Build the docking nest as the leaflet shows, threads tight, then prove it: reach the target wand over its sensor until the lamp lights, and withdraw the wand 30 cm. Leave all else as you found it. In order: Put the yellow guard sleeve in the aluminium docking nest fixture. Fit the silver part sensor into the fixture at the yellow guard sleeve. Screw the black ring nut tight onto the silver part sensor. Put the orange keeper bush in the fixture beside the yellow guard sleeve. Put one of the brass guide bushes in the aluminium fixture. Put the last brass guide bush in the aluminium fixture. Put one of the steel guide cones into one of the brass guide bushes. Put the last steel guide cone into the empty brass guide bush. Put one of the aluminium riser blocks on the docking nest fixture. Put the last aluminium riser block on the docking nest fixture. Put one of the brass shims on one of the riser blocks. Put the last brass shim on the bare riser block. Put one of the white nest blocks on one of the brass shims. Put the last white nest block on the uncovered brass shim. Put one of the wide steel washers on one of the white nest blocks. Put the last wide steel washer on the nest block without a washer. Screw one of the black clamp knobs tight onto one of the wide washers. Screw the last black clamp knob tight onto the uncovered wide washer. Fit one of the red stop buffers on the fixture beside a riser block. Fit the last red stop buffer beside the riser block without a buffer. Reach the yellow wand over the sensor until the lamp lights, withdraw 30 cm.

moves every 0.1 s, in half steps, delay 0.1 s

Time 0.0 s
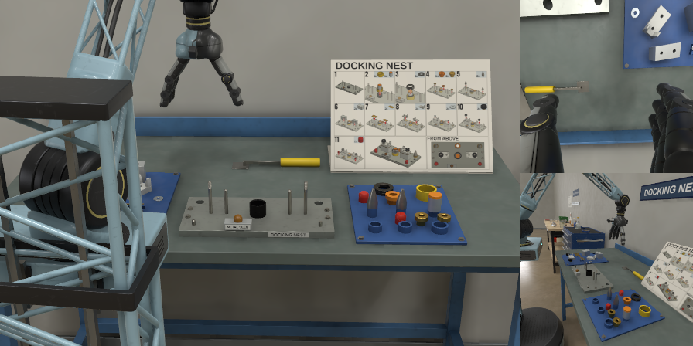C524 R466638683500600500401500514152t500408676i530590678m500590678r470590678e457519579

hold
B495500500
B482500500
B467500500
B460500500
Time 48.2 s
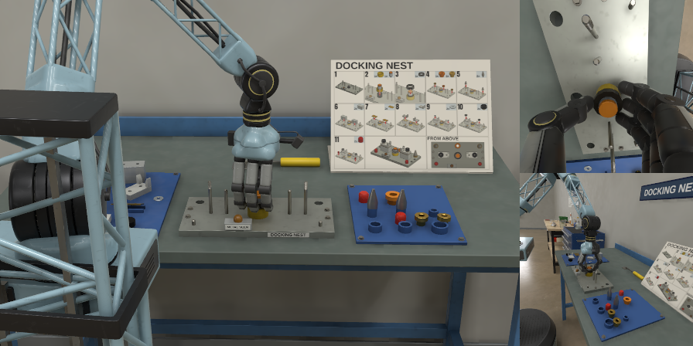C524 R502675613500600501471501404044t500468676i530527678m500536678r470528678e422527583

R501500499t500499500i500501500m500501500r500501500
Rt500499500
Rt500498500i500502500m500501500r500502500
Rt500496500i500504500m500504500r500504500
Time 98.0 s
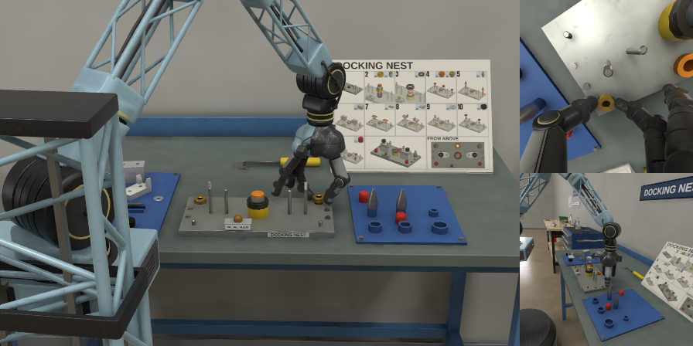C524 R537680626500600500416500554025t500474675i530597676m500522678r470595676e479531567

Rt500507498i500499500m500489497
Rt500502499i500499500m500496499
Rt500499500i500501500m500501500
Ri500501500
R500500500t500499500
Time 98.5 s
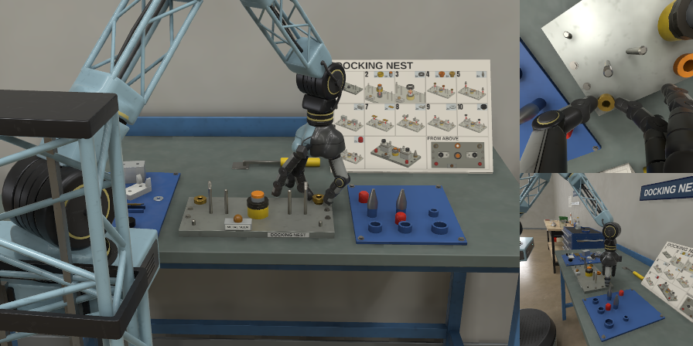C524 R537680626500600500416501553027t500474676i530597676m500524678r470595676e479531567

Rt500499500m500500499
Rt500496500i500509495m500504500r500510495
Rt500494500i500515491m500507500r500517491
Rt500495500i500516490r500517490
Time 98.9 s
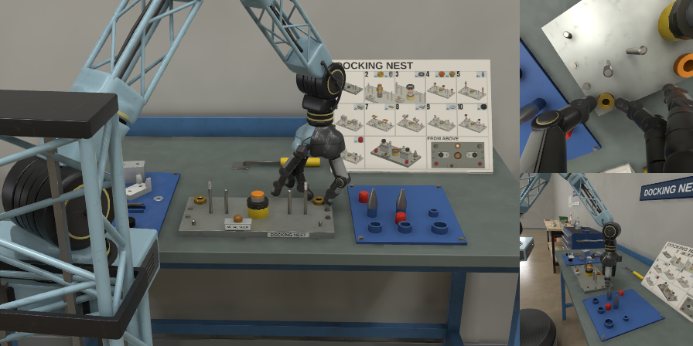C524 R537680626500600500416501553029t500472676i530599675m500525678r470596676e479531567

Ri500514490r500516489
R500498500i500512490r500514490
R500484500i500510492r500512491
R504466498t500501500i500508494m500498500r500508494
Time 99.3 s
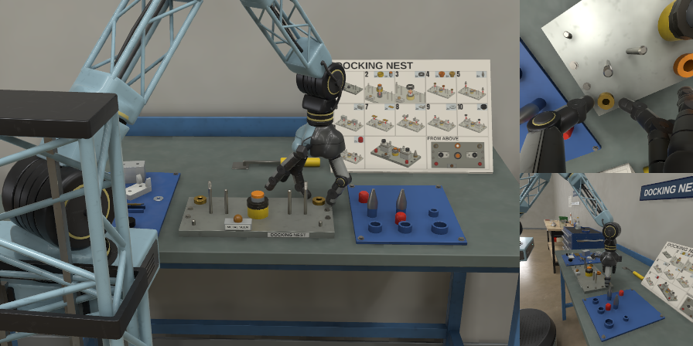C524 R537680626500600500416500553040t500468676i530617663m500531678r470617663e479531567

R514444494501502501500t500502500i500504497m500497500
R530430487501504501500t500505499i500497502m500492498r500499501
R554432476500506500500t500502500i500500499m500499500r500501499
R573444466500508500500t500503499i500501499m500495499r500499500
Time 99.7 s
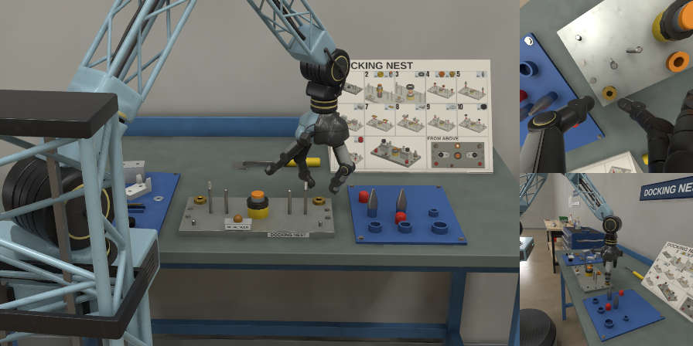C524 R540670625500600501416500555035t500469676i530623659m500528678r470624657e477527562

R586464461499508501500t500499501i500503497m500502501r500501499
R590482459499508501500m500502501r500503497e534516492
R584510463500508500500i500505496
R573530469500508500500i500505496
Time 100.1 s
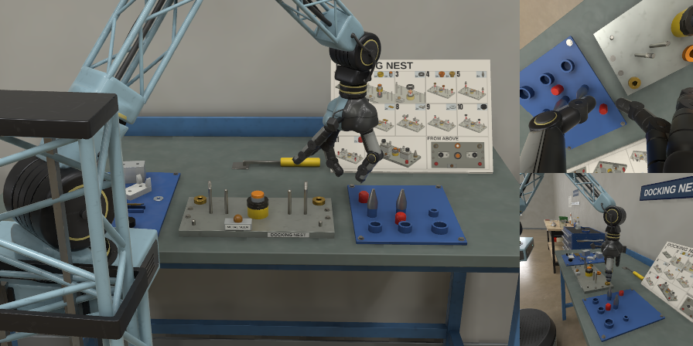C524 R556662618500600500419500559033t500470676i530619662m500526678r470622660e482527558

R548542479r500503497
R523540489i500504496
R505524497500500497500
hold
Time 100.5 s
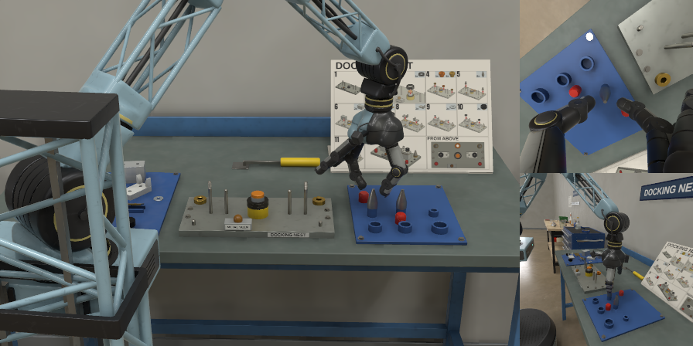C524 R566669613499600500421499562035t500469676i530623658m500528678r470622659e490533559

R500500500
hold
hold
R500516500
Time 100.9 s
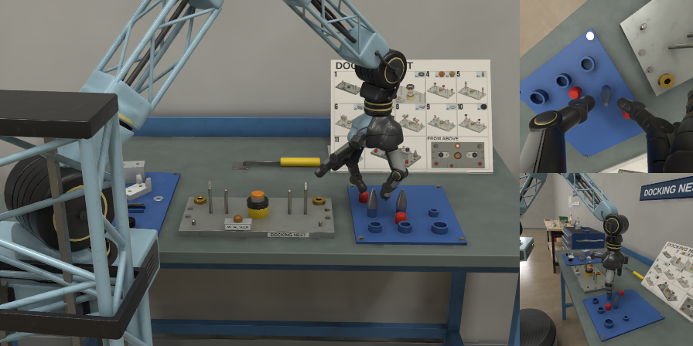C524 R567670613500600500421500562035t500469676i530625657m500528678r470622659e490533559

R500534500
R497542500
R499536501
R499520499
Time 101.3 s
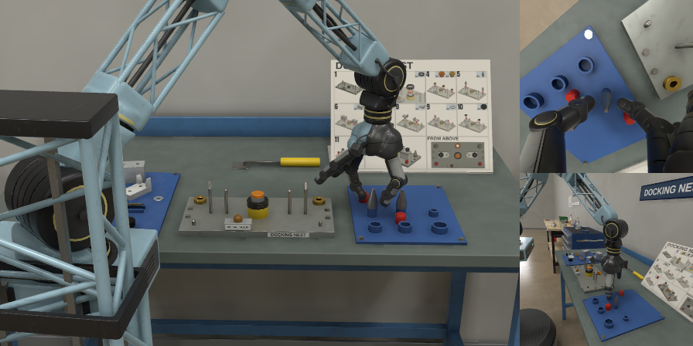C524 R567675613500600500421500562035t500469676i530625657m500528678r470622659e492536561

hold
R500500500
Rt500503500m500498500r500503497
Rt500506500m500494500
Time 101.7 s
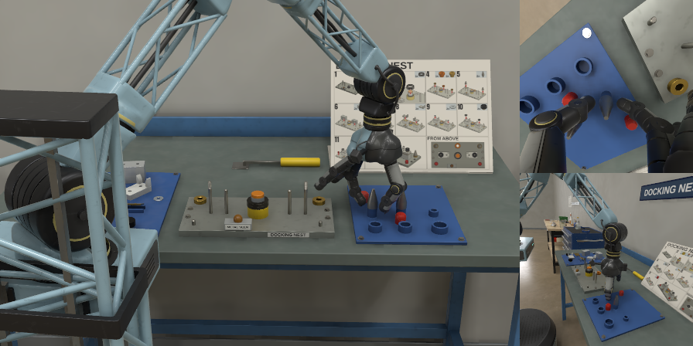C524 R566678613500600500421500562035t500469676i530625657m500528678r470622659e493537561

Rt500509500m500491500
Rt500511500m500489500r500503497
Rt500504499i500499501m500495498r500502498
Rt500507497i500494505m500489495r500499500
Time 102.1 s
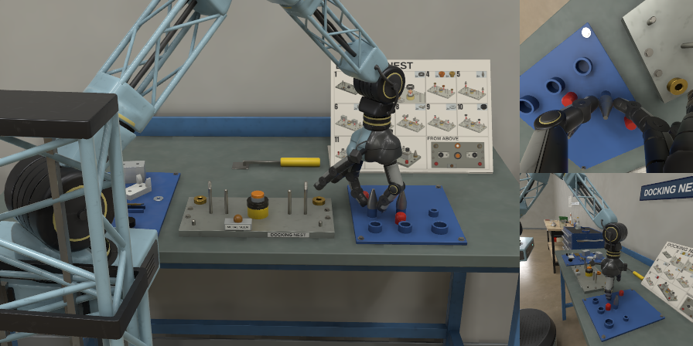C524 R566678613500600500421500562021t500476676i530625657m500521679r470621660e493537561

Rt500512495i500493506m500482492r500496503
Rt500513495i500492506m500481492r500494505
R500498500t500513495i500492506m500480492r500494504
Ri500492506r500496503
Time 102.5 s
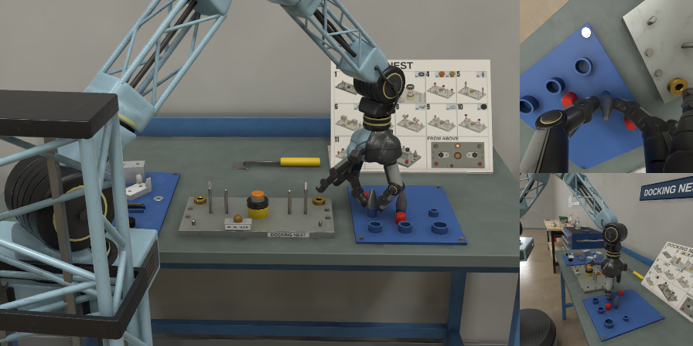C524 R566678613500600500421500562018t500478676i530618662m500519677r470614666e493537561

Ri500492505r500496502
Ri500492505r500495503
Ri500492505
Ri500492505r500494504
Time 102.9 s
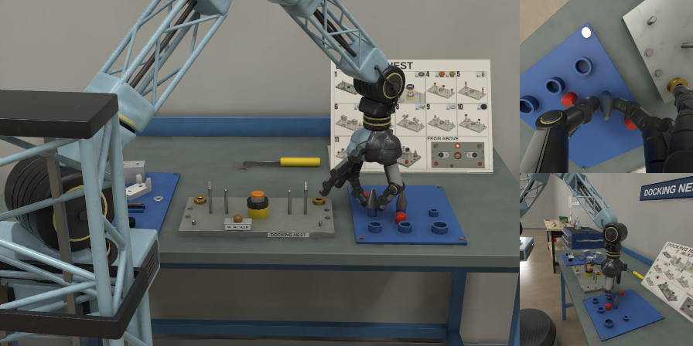C524 R566678613500600500421500562018t500478675i530609669m500519677r470608670e493537561

R500488500i500492505r500494503
R500470500i500491504
R496458502
R489456503i500495502r500496502
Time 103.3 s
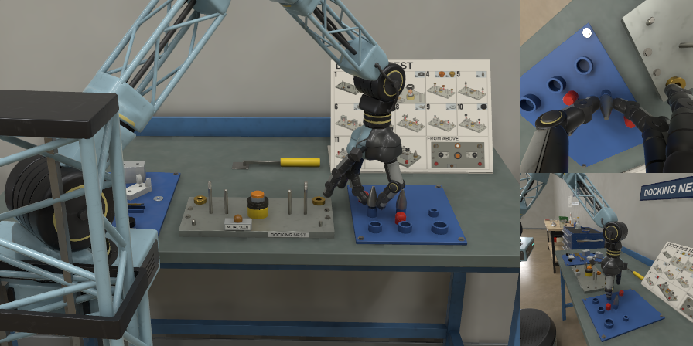C524 R566675613500600500421500562018t500478675i530598675m500519677r470601674e491535560

R470466513r500495502
R442478526
R414492539501500501500
R401498545r500498501
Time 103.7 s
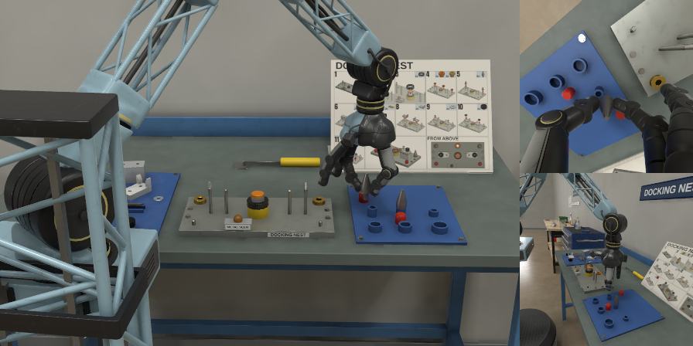C524 R558669616500600500421500562018t500478675i530595676m500519677r470596676e484530560

R405504541
R418508534500500500500
R439514526
R463518515
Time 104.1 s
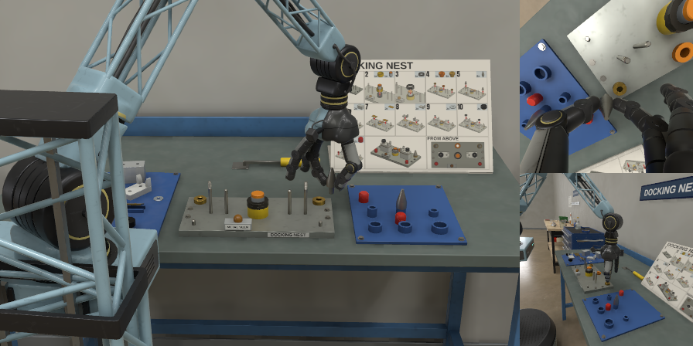C524 R542670624500600501421500562018t500478675i530595676m500519677r470595676e478527562

R482518508501500501500
hold
hold
hold
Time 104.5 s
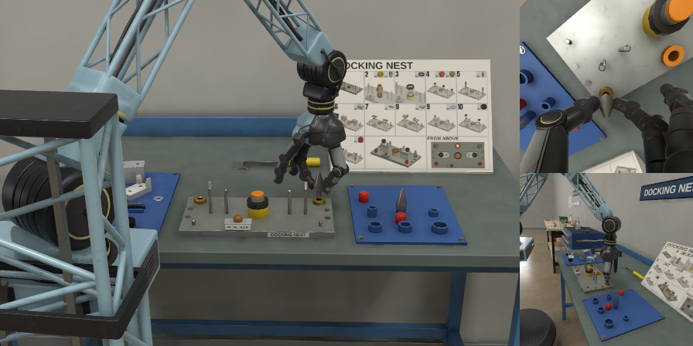C524 R537673626500600501421499562018t500478675i530595676m500519677r470595676e476528563

hold
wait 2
R500500500499502501500
R500504500
R500508500
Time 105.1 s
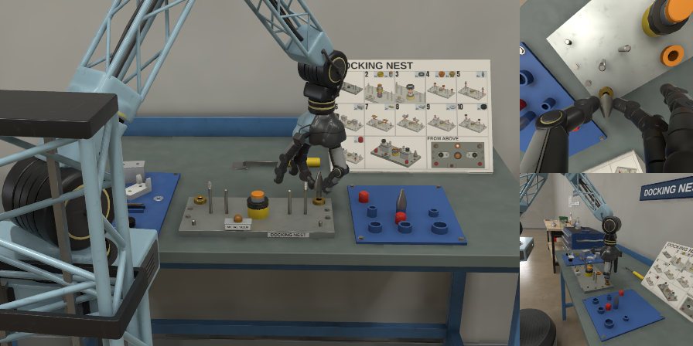C524 R537673626499600501422499562018t500478675i530595676m500519677r470595676e476528563

R500512500
R500512500e498506511
R500512500e498506511
R500510500e500504508
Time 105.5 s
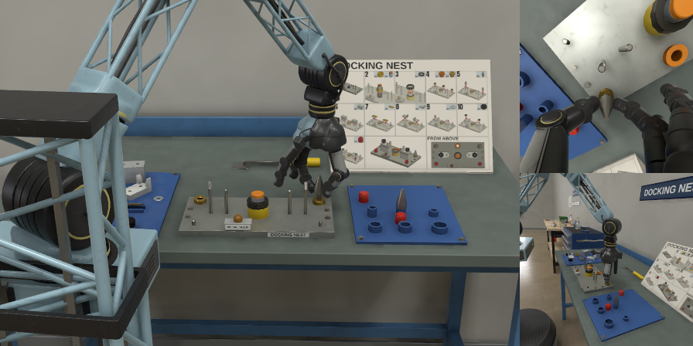C524 R537676626499600501422499562018t500478675i530595676m500519677r470595676e477529566

R500510500e504504504
R500510500
R499512499
R499512499
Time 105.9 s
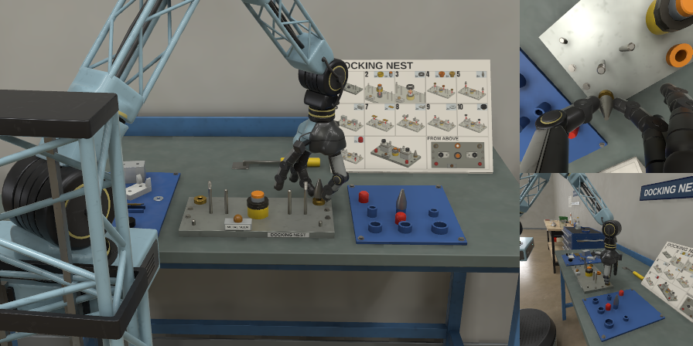C524 R537678626499600501422499562018t500478675i530595676m500519677r470595676e478530566

R500510500
hold
hold
hold
Rt500506498m500490497
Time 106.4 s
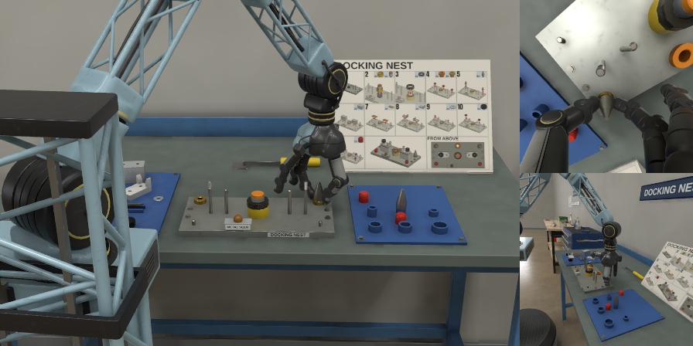C524 R537679626499600501422499562020t500477676i530594676m500520678r470594676e478531567

Rt500499500m500499500
Rm500501500
Rt500499500
Rm500501500
Rt500499500
Rt500495500i500502499m500505500r500502499
Rt500492500i500515492m500507500r500515492
Rt500494500i500520489r500517491
Ri500517490m500503500r500517490
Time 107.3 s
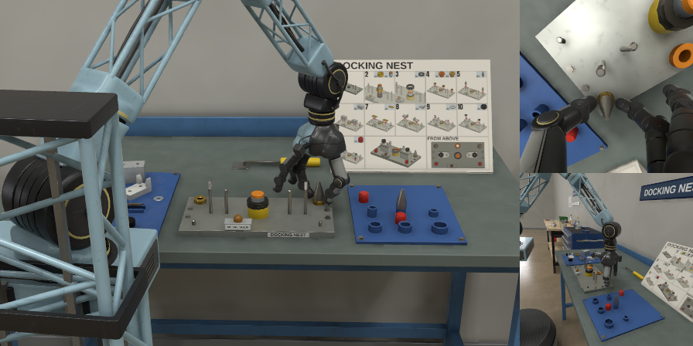C524 R537680626499600501422499562033t500471676i530606670m500527678r470606671e478531567

Rt500499500i500515490r500516489
Ri500512491r500513490
R500490500r500510492
R500470500i500505496
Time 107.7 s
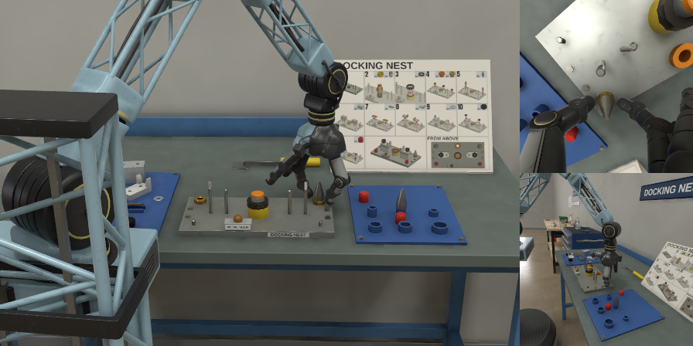C524 R537679626499600501422499562035t500470676i530621660m500528678r470621660e478531567

R504446498r500504497
R511428497r500502498
R536426489499502499500
R570440479499504499500i500501499
